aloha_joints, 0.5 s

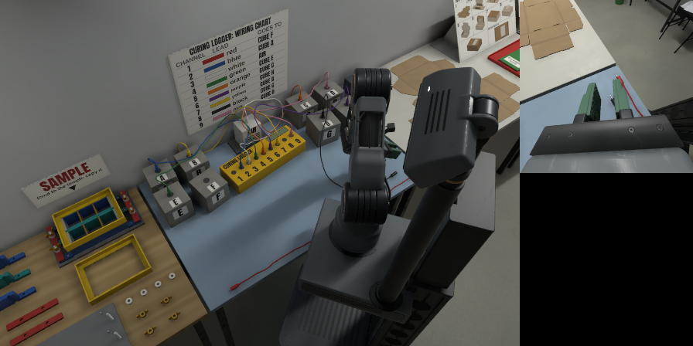R joints 75 41 128 -97 62 -22, -4 -400 118, -79 -41 -44, -52 84 15, 23. Torso joints 549. Base. Camera 79 667 1242, 24 -57 -78, -94 -34 -4
[1.310, 0.716, 2.231, -1.691, 1.079, -0.383, 0.24, 0.549, 0.000, 0.000, 0.000]

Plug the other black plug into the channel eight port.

[1.464, 0.745, 2.427, -2.332, 1.093, -0.032, 0.20, 0.548, 0.000, 0.000, 0.000]
